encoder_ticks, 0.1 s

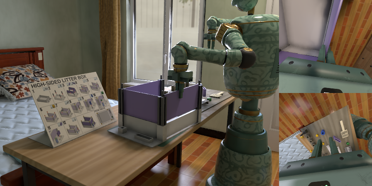R joints 112 46 -97 98 -116 114 -75, 481 -234 1133, 0 0 -100, -100 0 0, 24. L joints 119 147 -101 106 113 -121 -79, 36 641 970, 0 0 -100, -99 -16 0, 5. Torso joints 375. Base. Camera -746 1544 1265, 75 -62 -23, -64 -77 0
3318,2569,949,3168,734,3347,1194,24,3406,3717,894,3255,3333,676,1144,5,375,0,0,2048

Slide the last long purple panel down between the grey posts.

3321,2569,949,3169,734,3350,1193,24,3395,3718,886,3255,3318,706,1129,0,373,0,0,2048
